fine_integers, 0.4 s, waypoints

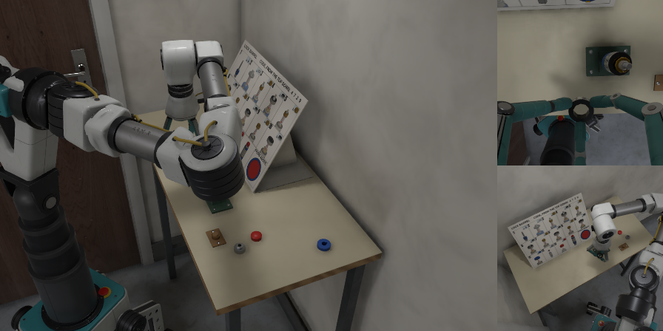R 255 -333 116, 0 0 -100, -93 -37 0, 28, tips 0 -18 198, 18 11 199, -18 11 199. Base. Camera -524 -985 875, 68 40 -61, 51 -86 0
25522,-33304,11617,25977,-17627,29,2766,0,-1840,19791,1803,1067,19878,-1834,1089,19892,0,0,0

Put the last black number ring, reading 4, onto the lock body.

25833,-35774,14311,28660,-12800,-23,1378,0,-697,19429,-86,126,19180,57,62,19192,-6,-25,7
